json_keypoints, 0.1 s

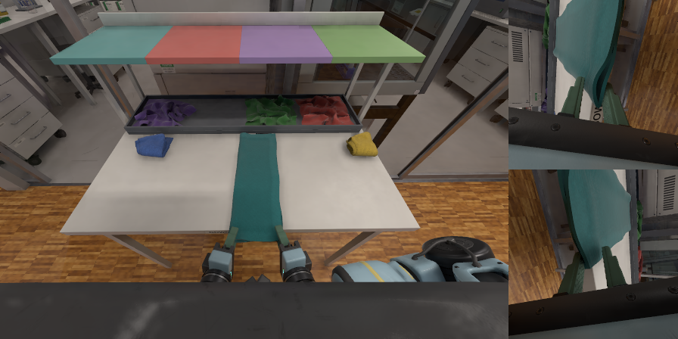R 355 -72 811, 91 19 -37, 36 8 93, 26. L 351 58 811, 91 -19 -38, -37 8 -93, 26. Base. Head 0 52. Camera 175 0 1337, 62 0 -78, 0 -100 0
{"right": {"points": [246.4, -95.6, 855.6, 347.1, -74.3, 789.8, 363.8, -70.7, 832.6]}, "left": {"points": [242.1, 81.5, 855.9, 342.2, 59.9, 789.4, 359.2, 56.3, 832.0]}, "base": [0.0, 0.0, 0.000], "head": [-0.001, 0.899]}

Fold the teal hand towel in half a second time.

{"right": {"points": [244.3, -95.7, 857.4, 346.6, -73.9, 795.5, 360.3, -71.0, 830.9]}, "left": {"points": [240.7, 81.3, 857.6, 342.5, 59.4, 795.0, 356.3, 56.5, 829.7]}, "head": [-0.001, 0.898]}
